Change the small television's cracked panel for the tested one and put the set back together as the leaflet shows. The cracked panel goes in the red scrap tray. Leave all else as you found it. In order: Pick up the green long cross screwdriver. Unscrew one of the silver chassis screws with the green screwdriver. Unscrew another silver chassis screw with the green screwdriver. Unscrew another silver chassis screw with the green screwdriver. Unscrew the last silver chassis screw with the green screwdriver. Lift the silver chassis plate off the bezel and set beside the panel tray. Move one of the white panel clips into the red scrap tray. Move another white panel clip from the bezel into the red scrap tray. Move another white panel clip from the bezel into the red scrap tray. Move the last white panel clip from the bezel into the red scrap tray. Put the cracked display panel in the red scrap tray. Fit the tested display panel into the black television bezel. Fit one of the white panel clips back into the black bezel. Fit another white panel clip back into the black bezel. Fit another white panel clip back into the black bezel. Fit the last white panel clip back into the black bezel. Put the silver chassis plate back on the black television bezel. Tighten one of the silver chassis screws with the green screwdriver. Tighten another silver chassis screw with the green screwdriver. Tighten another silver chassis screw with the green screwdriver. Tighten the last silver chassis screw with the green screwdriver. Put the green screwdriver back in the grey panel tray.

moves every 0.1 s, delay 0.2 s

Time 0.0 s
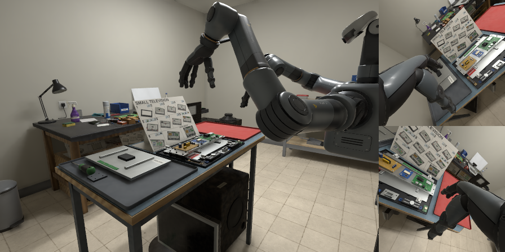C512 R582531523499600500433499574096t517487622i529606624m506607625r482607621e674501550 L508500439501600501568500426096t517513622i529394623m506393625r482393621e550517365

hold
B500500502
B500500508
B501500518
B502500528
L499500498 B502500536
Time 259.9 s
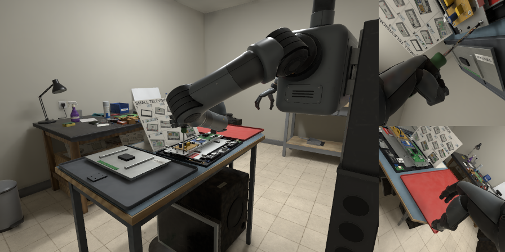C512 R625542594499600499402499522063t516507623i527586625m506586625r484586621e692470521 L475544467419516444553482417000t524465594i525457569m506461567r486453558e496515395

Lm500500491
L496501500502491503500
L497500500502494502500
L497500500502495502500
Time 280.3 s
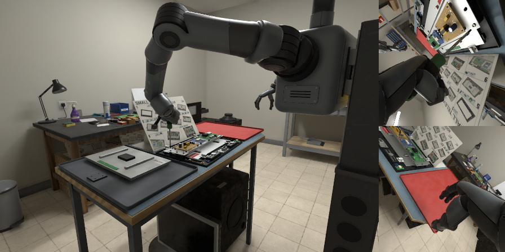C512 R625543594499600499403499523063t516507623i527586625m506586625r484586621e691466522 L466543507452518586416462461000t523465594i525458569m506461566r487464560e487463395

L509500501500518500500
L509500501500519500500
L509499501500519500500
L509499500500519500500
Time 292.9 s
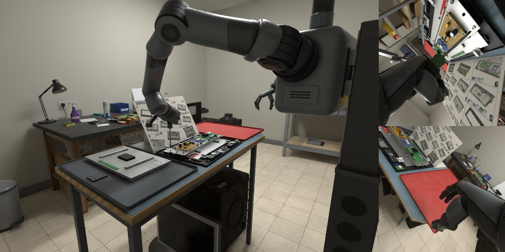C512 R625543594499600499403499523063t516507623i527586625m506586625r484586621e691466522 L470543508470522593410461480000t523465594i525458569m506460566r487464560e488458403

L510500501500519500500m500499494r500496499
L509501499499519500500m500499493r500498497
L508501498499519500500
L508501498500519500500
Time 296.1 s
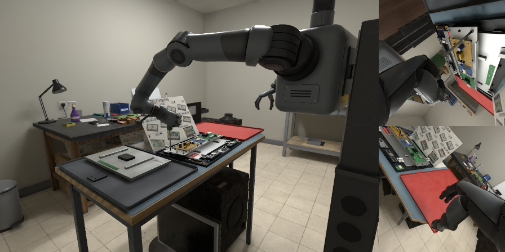C512 R625543594499600499403499523063t516507623i527586625m506586625r484586621e691465522 L484546505548524585424463553000t523465594i525459568m506461566r487464559e493471430

L492502504500481500500m500498499r500498501
L492502503500481500500m500496498r500496501
L492501502501481499500r500495501
L491501501501481499500r500495501
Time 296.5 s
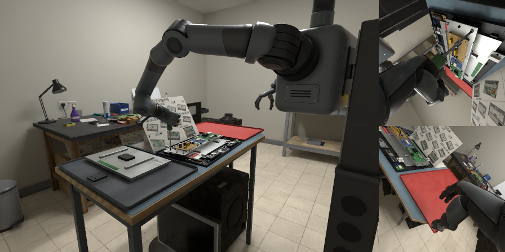C512 R625543594499600499403499523063t516507623i527586625m506586625r484586621e691465522 L479546508522524594412463530000t523465594i525458568m506461566r487463559e491464423

L490501500500481500500m500498496r500496500
L490502499500480500500m500499494r500498499
L490502497500480500500
L491502496500481500500
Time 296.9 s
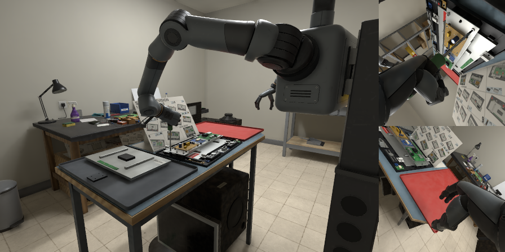C512 R625543594499600499403499523063t516507623i527586625m506586625r484586621e691465522 L474546509494524597407463504000t523465594i525458569m506459567r487461560e490460416

L491502497500481500500m500501497r500502499
L491502496499481500500m500502496r500503499
L492501496499481500500m500502495r500503498
L493501496500481500500m500501494
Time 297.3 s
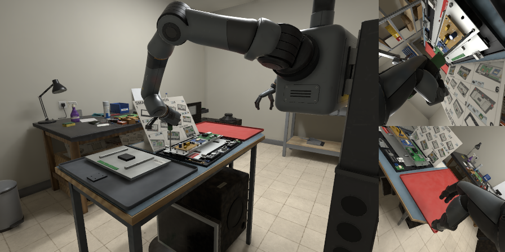C512 R625543594499600499403499523063t516507623i527586625m506586625r484586621e691465522 L469546508466524591410463476000t523465594i525458569m506460566r487462560e489457408

L493501496501481500500m500499493r500500498
L493501496501482500500r500499499
L494501496500483500500
L495501496500485500500
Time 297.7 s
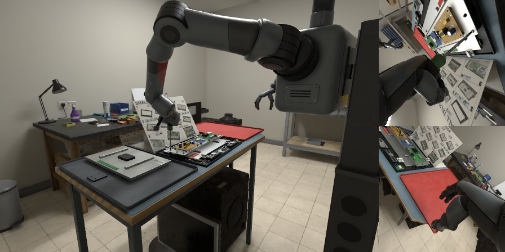C512 R625543594499600499403499522063t516507623i527586625m506586625r484586621e691465522 L465546506442524578420463452000t523465594i525459568m506461566r487464559e488460400

L495500495501487500500e499531474
L496500495501488500500e500521484
Re501503499 L496500495501488500500e500507496
L496500496501488500500
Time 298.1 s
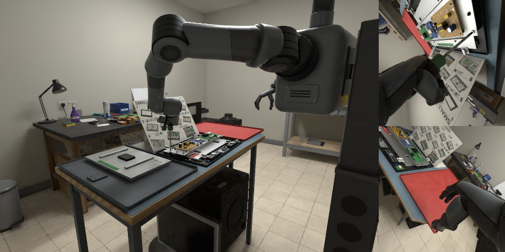C512 R624543594499600499403499523063t516507623i527586625m506586625r484586621e691465522 L462546503427524564432463436000t523465594i525459568m506461566r487463559e486471389

L496500496500486500500
L495500495500483500500
L494500493500481500500
L495500492500480500500
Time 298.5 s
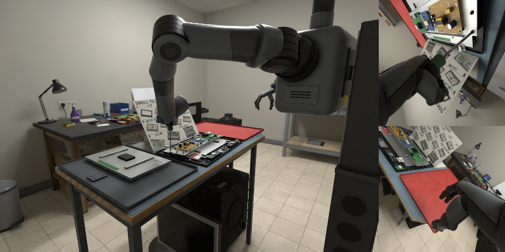C512 R625543594499600499403499523063t516507623i527586625m506586625r484586621e691466522 L460546501416524548446463424000t523465594i525459568m506461566r487463559e486471390

L495500491500480500500
L496500491500480500500m500497498r500498500e500497518
L497501491500480501500r500497500
L498501492500480501500m500496498
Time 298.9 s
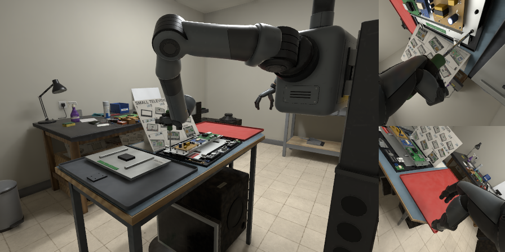C512 R625543594499600499403499523063t516507623i527586625m506586625r484586621e691466522 L457547496406524523469463412000t523465594i525458568m506461566r487463559e486469396

L499501491499480500500m500497497r500497500
L500501491499480500500m500498495r500498499
L501501491500480500500m500499494
L502501490500481500500e502504519
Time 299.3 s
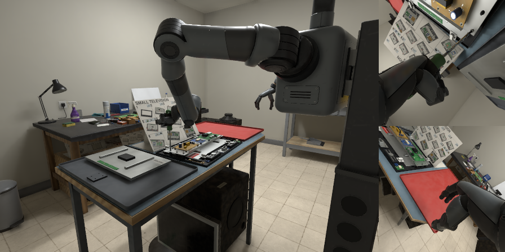C512 R625543594499600499403499523063t516507623i527586625m506586625r484586621e691466522 L456546491403524495496463407000t523465594i525458569m506459566r487462560e486469403

L503501490500481500500m500501497r500501499
L503501492500480500500m500502496r500502499
L503501492499480500500m500502495r500502499
L503501492499480500500m500501494
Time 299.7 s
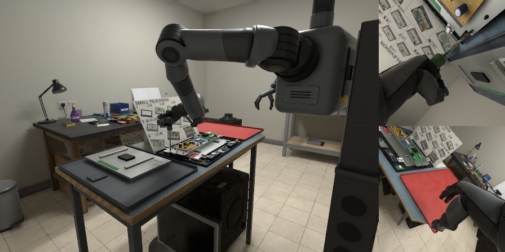C512 R625543594499600499403499523063t516507623i527586625m506586625r484586621e691466522 L457546486408524468522463410000t523465594i525458569m506460566r487462559e487471410

L504501493500480501500m500500493r500500499
L505502493500481501500m500499493r500498499e506505521
L505501493500481501500e506502521
L506501493499480501500e506506519
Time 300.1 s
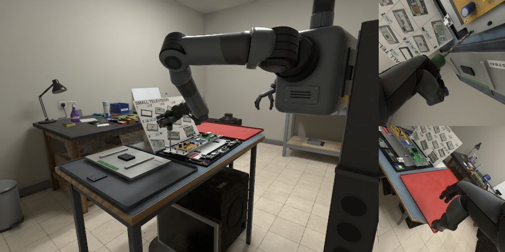C512 R625543594499600499403499522063t516507623i527586625m506586625r484586621e691466522 L459547482422524443547463420000t523465594i525459568m506461566r487464559e488475417

L506501493499480500500
L506501493500481500500
L505501495500483501500
L504501497499486501500
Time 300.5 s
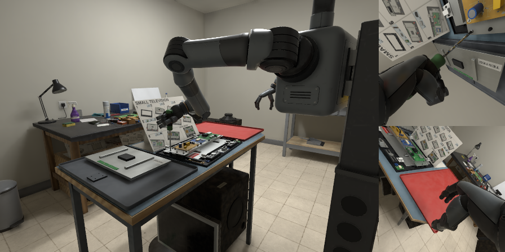C512 R625543594499600499403499523063t516507623i527586625m506586625r484586621e691466522 L462547478441524423568463437000t523465594i525458568m506461566r487463559e490477425

L503500499499492500500
hold
hold
hold
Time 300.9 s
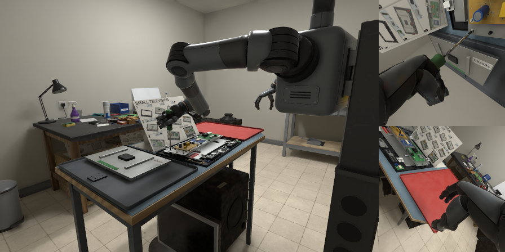C512 R625543594499600499403499523063t516507623i527586625m506586625r484586621e691466522 L464546476454524414577463448000t523465594i525458568m506461566r487463559e492480428

L500497500500501500500
L499493501500504500500
L496492503500511501500
L495495504500516501500
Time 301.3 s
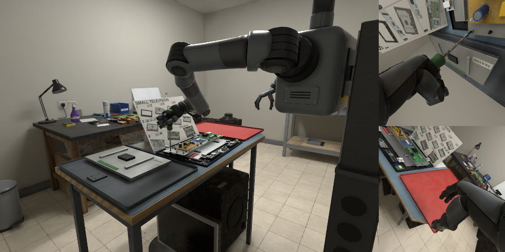C512 R625543594499600499403499523063t516507623i527586625m506586625r484586621e691466522 L464546476453524415576463447000t523465594i525458568m506461566r487463559e492480428

L494497505500518500500
L494498506500519499500e496487488
L495499507500519500500
L496499509501519500500
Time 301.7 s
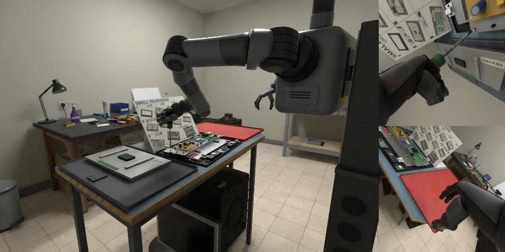C512 R625543594499600499403499523063t516507623i527586625m506586625r484586621e691466522 L461544479434523428562463431000t523465594i525458568m506461566r487463559e490476424

L496500508500519500500
L496500508500519500500
L496501508500519499500
L497501508500519499500
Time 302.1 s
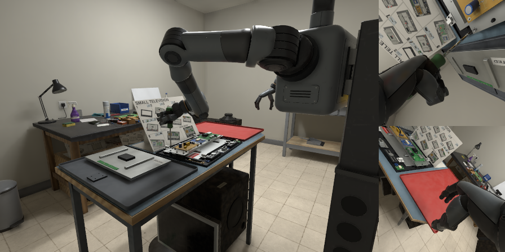C512 R625543594499600499403499522063t516507623i527586625m506586625r484586621e691465522 L458544484416523450540463416000t523465594i525458568m506461566r487463559e488472418

L498500508501519500500m500498498r500499500e498492483
L499499508501519500500m500496498e498491483
Re501501500 L500498508500519500500
L500500508500519500500m500497497r500499500
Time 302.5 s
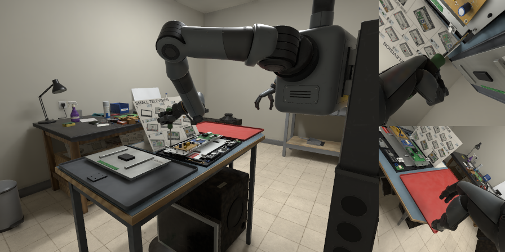C512 R624543594499600499403499523063t516507623i527586625m506586625r484586621e691465522 L457544489406523476514463408000t523465594i525458568m506460566r487463560e487469411

L501501508500519499500m500498495
L502501507500519499500m500499494r500500499
L502500508500519500500
L502500509501519500500m500501497r500501499
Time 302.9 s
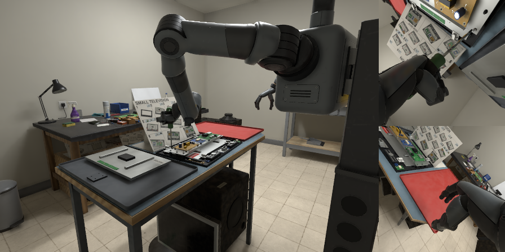C512 R625543594499600499403499523063t516507623i527586625m506586625r484586621e691466522 L457544493403524504487463408000t523465594i525458568m506459566r487462560e486467403

L503499509501519499500
L502498508500519499500m500502495r500501499e501499485
L502499507500519500500m500501494e501502485
L503499506500519500500m500501493r500500499e501508484
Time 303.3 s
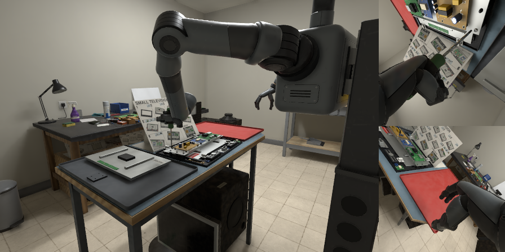C512 R625543594499600499403499522063t516507623i527586625m506586625r484586621e691466522 L459544498408524531462463415000t523465594i525458568m506460566r487463560e486467396

Re499498500 L504500506500518499500m500499492r500499499e500512483
L505499506501517499500e500519482
L506499505501514499500e501521483
L502501502500510499500e500514489
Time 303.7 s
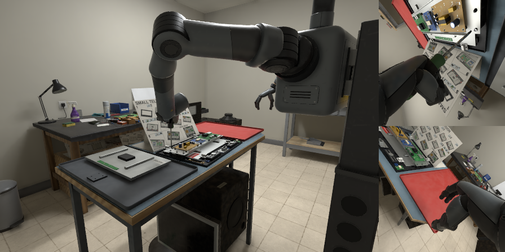C512 R625543594499600499403499523063t516507623i527586625m506586625r484586621e691466522 L461544502420523556440463429000t523465594i525458568m506461566r487463559e487470389

L500500502499507500500e500496502
L500498503499506500500e499479513
L503499504500507500500m500498498r500499501e500474518
L504500503500510499500m500497497r500498501e501472521
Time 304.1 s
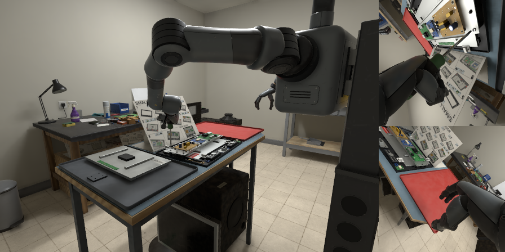C512 R625543594499600499403499523063t516507623i527586625m506586625r484586621e691466522 L463544504429523567430463439000t523465594i525458568m506461566r487463559e487474385

L506499503499515499500
L507498504499518500500r500498500
L507500503499519500500m500498495
L508500503499519499500m500499494r500499499
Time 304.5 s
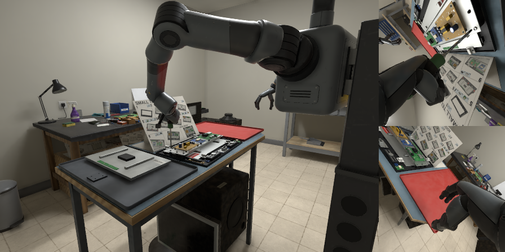C512 R625543594499600499403499523063t516507623i527586625m506586625r484586621e691465522 L465544506443523579420463453000t523465594i525458568m506459566r487462560e487462394

L508500503499518499500
L508501503500518500500
L509500502500519500500m500500497r500501499
L509500501500519500500r500502499
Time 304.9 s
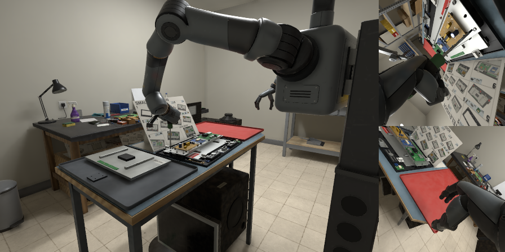C512 R625543594499600499403499523063t516507623i527586625m506586625r484586621e691465522 L469544508468524592410463478000t523465594i525458568m506459566r487462560e488457403

L509499501500519500500m500500495r500503499
L509500499500519500500m500499494r500502498
L509499498500518500500m500499493
L509500498500518500500r500499499
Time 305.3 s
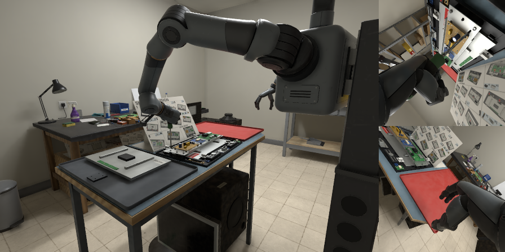C512 R625543594499600499403499523063t516507623i527586625m506586625r484586621e691465522 L474544508495524597407463505000t523465594i525458568m506460566r487464559e489459411

L509501498500519500500
L508501498500519500500
L507500497500519500500
L507501495500519500500
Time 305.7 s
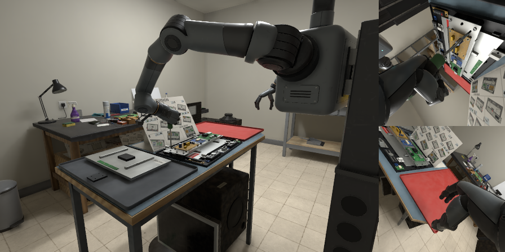C512 R625543594499600499403499523063t516507623i527586625m506586625r484586621e691465522 L479544507523523594412463531000t523465594i525458568m506460566r487463559e490463418

L507501494500518500500
L507501494500518500500e509513524
L506500495500519501500e511514527
L505499497500515501500
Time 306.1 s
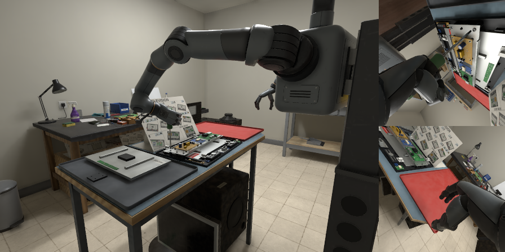C512 R625543594499600499403499523063t516507623i527586625m506586625r484586621e691465522 L483544505549523584424463554000t523465594i525458568m506461566r487463559e491469426

L503499499500507500500
hold
hold
hold
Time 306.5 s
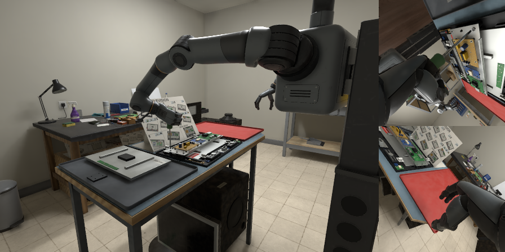C512 R625543595499600499403499523063t516507623i527586625m506586625r484586621e691465522 L486544504562524574435463566000t523465594i525458568m506461566r487463559e495473434

L500502499
L500503499501500500500
L500503499
L500503499
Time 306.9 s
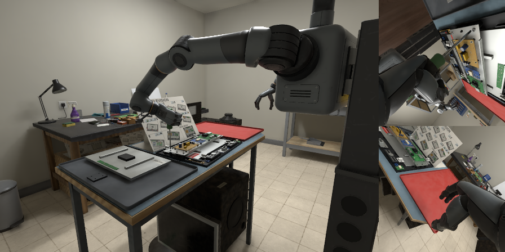C512 R625543594499600499403499522063t516507623i527586625m506586625r484586621e691465522 L486545503562523575435463566000t523465594i525458568m506461566r487463559e495474434

L500503499
L500503500
Lm500498498r500498501
Lm500497497r500497502
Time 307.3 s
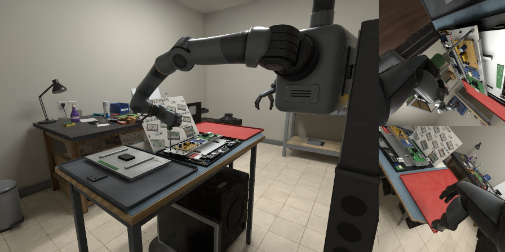C512 R625543594499600499403499523063t516507623i527586625m506586625r484586621e691465522 L486546503562523575435462566000t523465594i525458568m506461566r487463559e495474434

hold
Lr500497502
Lm500498495
Lm500499494r500498501
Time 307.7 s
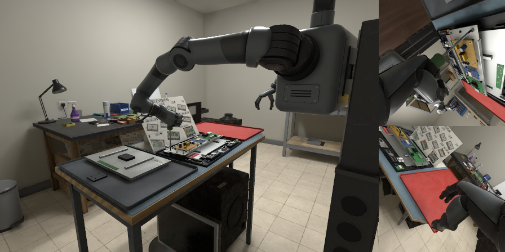C512 R625543594499600499403499523063t516507623i527586625m506586625r484586621e691465522 L486546503562523575435462566000t523465594i525458568m506459566r487461560e495474434

L498502500
L498500501
L499500501501499499500m500500498r500502499
L499501501501497500500m500500496r500504498
L498501502500492500500m500500495r500505497
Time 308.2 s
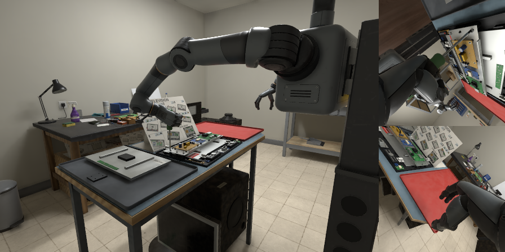C512 R625543594499600499403499523063t516507623i527586625m506586625r484586621e691465522 L486546503562523575435462566000t523465594i525458568m506459566r487461560e495475435

L496500504500486500500m500499494r500505496
L494500505500482500500
L493500505500481500500r500502497
L494499505500481500500
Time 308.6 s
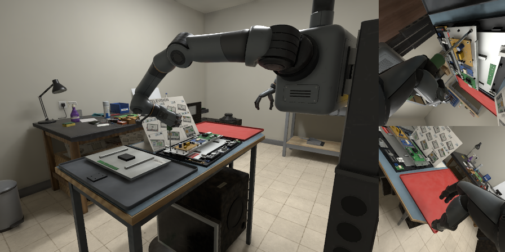C512 R624543594499600499403499522063t516507623i527586625m506586625r484586621e691465522 L484546505550523584425462555000t523465594i525459568m506461566r487464559e493472431

L494499504500481499500
L493499504500481499500
L493499503500481500500
L493500503500480500500
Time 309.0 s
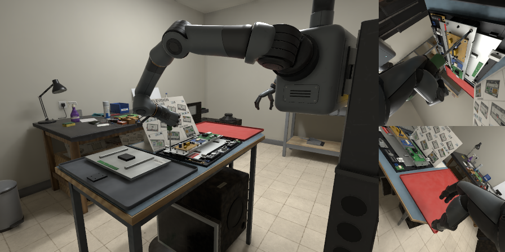C512 R624543594499600499403499522063t516507623i527586625m506586625r484586621e691465522 L479546507524523594413462531000t523465594i525459568m506461566r487464559e491465423

L492500502501480499500
L492500501501481499500
L492500500500481499500
L491500500500481500500
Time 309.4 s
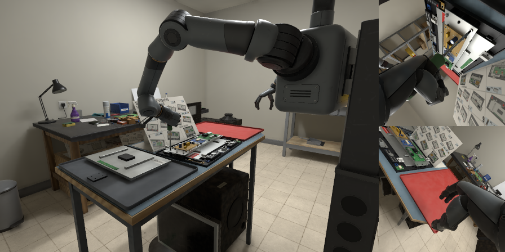C512 R625543594499600499403499522063t516507623i527586625m506586625r484586621e691465522 L474546508495523597408462504000t523465594i525459568m506461566r487464559e490460416

L491500499501481500500
L492500499501481499500
L493500498501481499500
L492500497501481500500
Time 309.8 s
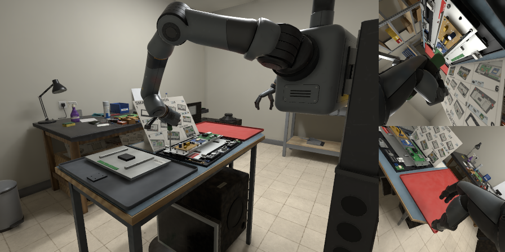C512 R625543594499600499403499523063t516507623i527586625m506586625r484586621e691465522 L469546508468523592410462478000t523465594i525459568m506461565r487464559e489457409

L492500497501481500500
L492500497501480500500
L493499496501482500500
L495499497501489500500
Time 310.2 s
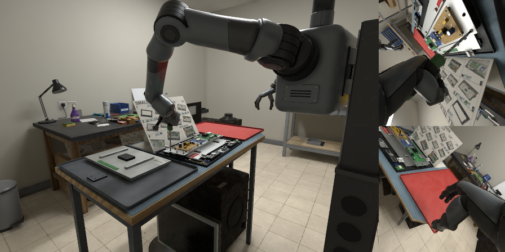C512 R625543594499600499403499523063t516507623i527586625m506586625r484586621e691465522 L465546506443523579420461453000t523465594i525459568m506461565r487464559e488459401

hold
hold
hold
L499499500501495499500
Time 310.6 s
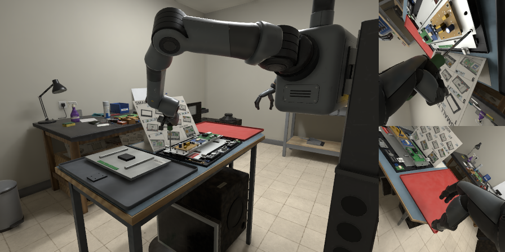C512 R624543594499600499403499523063t516507623i527586625m506586625r484586621e691465522 L463546504433523570427461443000t523465594i525459568m506461565r487464559e487466393

L497499498501490499500
L496499496501489500500e500522486
Re501503499 L494500495501487500500
L494501495501484500500
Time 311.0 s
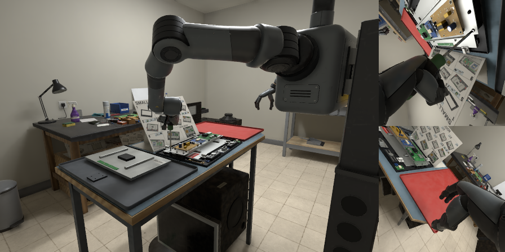C512 R625543594499600499403499523063t516507623i527586625m506586625r484586621e691465522 L462546504427523564433462437000t523465594i525459568m506461565r487464559e486472389

L494501494501481501500
L494501493501480501500
L494501491500480501500
L494501491501480501500
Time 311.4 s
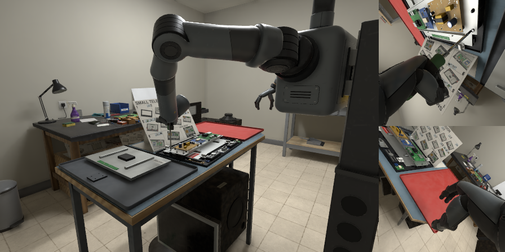C512 R625543595499600499403499523063t516507623i527586625m506586625r484586621e691466522 L459546501414523545450462422000t523465594i525459568m506461565r487464559e486471391

L495501491501480501500e499498518
Re500500500 L497501491500480501500e500499520
L499501492500480501500e500502520
Re501502500 L499501491501480501500e500504519
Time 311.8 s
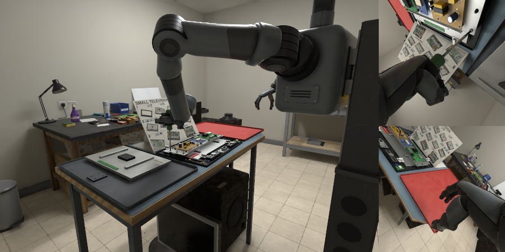C512 R625543594499600499403499522063t516507623i527586625m506586625r484586621e691465522 L457546495405524518474462411000t523465594i525459568m506461565r487464559e486469397

L499500491501480502500
L500500491501480501500
L500501492501480501500
L500501493500480501500
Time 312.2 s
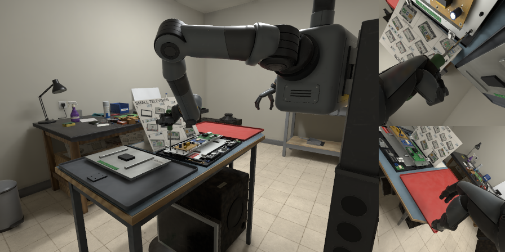C512 R625543594499600499403499523063t516507623i527586625m506586625r484586621e691465522 L456546490403523490500462408000t523465594i525459568m506461565r487465559e486469404

L502501493500480501500
L503500492500480502500e504507521
Re500501500 L503500491500480502500e504506520
L502499492501480502500e504508518
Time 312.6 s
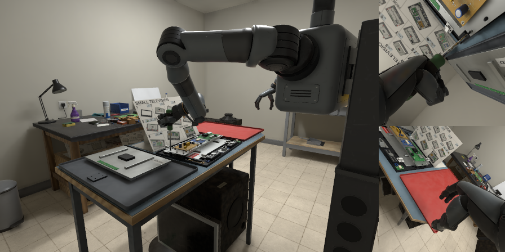C512 R625543594499600499403499522063t516507623i527586625m506586625r484586621e691465522 L457546485411524462527461412000t523465594i525459568m506461565r487465559e487473411

L503499493501480502500e505505520
L504499493500480501500e506503520
L504498493500480501500
L504499494500481501500
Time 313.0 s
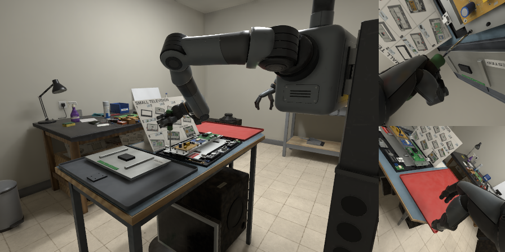C512 R624543594499600499403499523063t516507623i527586625m506586625r484586621e691466522 L460546481425523438552461424000t523465594i525459568m506461565r487465559e489475419

L505500494500481501500
L506500494500481501500
L504500496500485501500
L502501498500493501500
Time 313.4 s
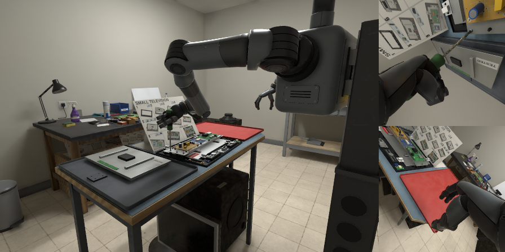C512 R625543594499600499403499523063t516507623i527586625m506586625r484586621e691466522 L463546477446523419572462442000t523465594i525459568m506461565r487465559e491479426

L500501500500498501500
hold
hold
L498498500500502501500
